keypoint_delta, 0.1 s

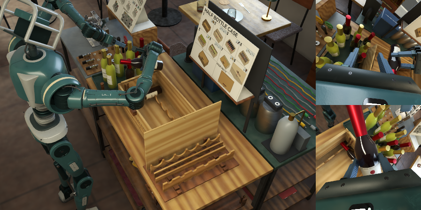R -91 1183 1468, -35 82 46, -3 -50 87, 57. L -214 1130 1575, 69 64 33, 60 -26 -76, 55. Base. Camera 1483, 0 72 70, 100 0 0

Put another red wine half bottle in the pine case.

R515532466526502515496506489 L525548495481525495494496509 B500500500
